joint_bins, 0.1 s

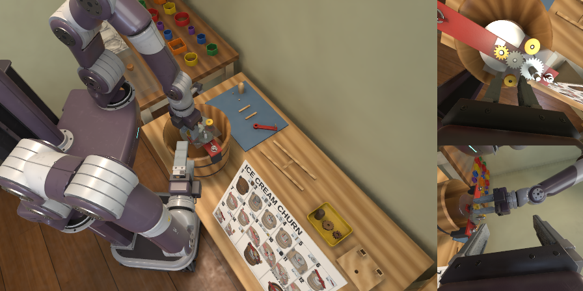R joints 14 21 45 105 -107 -93 98, 331 -37 391, -6 100 0, 0 0 100, 94. L joints -15 1 37 123 1 19 -108, 299 122 267, 0 0 -100, 84 -55 0, 35. Torso joints 791. Base. Camera 504 -405 1078, -11 50 -86, 99 9 -8

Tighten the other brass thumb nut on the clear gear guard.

128 128 128 128 128 128 128 255 128 128 128 128 129 128 171 94 128 128 128 128
